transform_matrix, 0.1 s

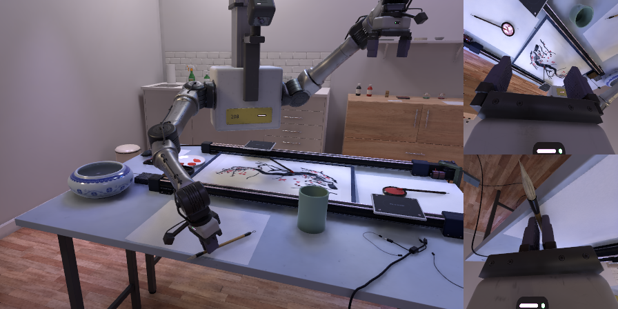R 661 -256 789, -13 27 -95, -89 -45 -1, 9. L 529 326 1320, 0 0 -100, 0 -100 0, 94. Base. Camera 1481 -357 1333, -93 19 -31, 20 98 0
right matrix: 0.431 -0.893 -0.128 0.661 -0.851 -0.450 0.269 -0.256 -0.298 -0.007 -0.954 0.789; gripper: 0.009
left matrix: 1.000 0.001 0.000 0.529 0.001 -1.000 0.000 0.326 0.000 0.000 -1.000 1.320; gripper: 0.094
base: 0.000 0.000 0.000

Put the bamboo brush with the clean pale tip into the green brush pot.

right matrix: 0.490 -0.866 -0.096 0.667 -0.833 -0.498 0.242 -0.248 -0.257 -0.038 -0.966 0.825; gripper: 0.000
